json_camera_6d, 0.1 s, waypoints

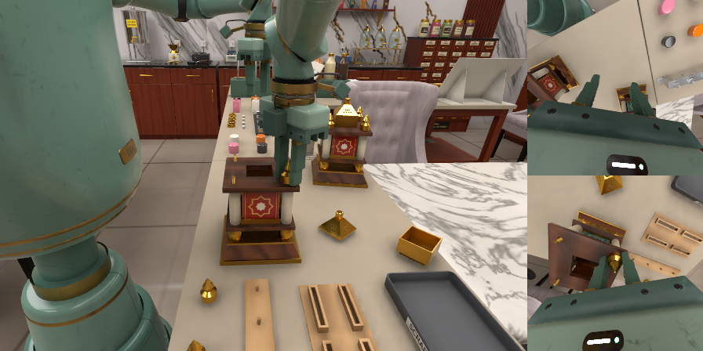R 42 -3 489, -2 89 45, 61 37 -70, 25. L -15 -221 750, -2 90 44, 52 -37 77, 54. Base. Camera 386, 2 -90 -44
{"right": {"position": [0.042, -0.003, 0.489], "rotation": [0.793, -0.261, 0.550, 0.609, 0.365, -0.704], "gripper": 0.025}, "left": {"position": [-0.015, -0.221, 0.750], "rotation": [-0.856, -0.240, 0.457, 0.517, -0.371, 0.772], "gripper": 0.054}, "base": [0.000, 0.000, 0.000]}

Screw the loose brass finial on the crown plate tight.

{"right": {"position": [0.042, -0.003, 0.488], "rotation": [0.806, -0.253, 0.535, 0.592, 0.371, -0.716], "gripper": 0.000}, "left": {"position": [-0.015, -0.221, 0.749], "rotation": [-0.864, -0.236, 0.446, 0.504, -0.376, 0.778], "gripper": 0.054}, "base": [0.000, 0.000, 0.000]}
